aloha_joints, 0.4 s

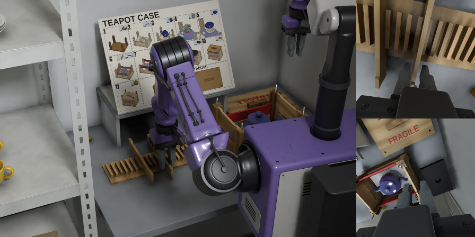R joints 130 15 38 53 -3 -108 58, 627 -218 300, 0 0 -100, -8 -100 0, 18. L joints 136 9 6 103 -9 -40 32, 500 247 41, 0 0 -100, 13 -99 0, 20. Torso joints 730. Base. Camera -891 626 1133, 81 -24 -54, -28 -96 1
[2.366, 0.160, 0.107, 1.794, -0.154, -0.705, 0.552, 0.21, 2.274, 0.266, 0.661, 0.919, -0.048, -1.884, 1.004, 0.19, 0.730, 0.000, 0.000, 0.000]

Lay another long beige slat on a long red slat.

[2.364, 0.160, 0.108, 1.795, -0.158, -0.702, 0.546, 0.00, 2.274, 0.266, 0.661, 0.919, -0.048, -1.884, 1.004, 0.19, 0.730, 0.000, 0.000, 0.000]
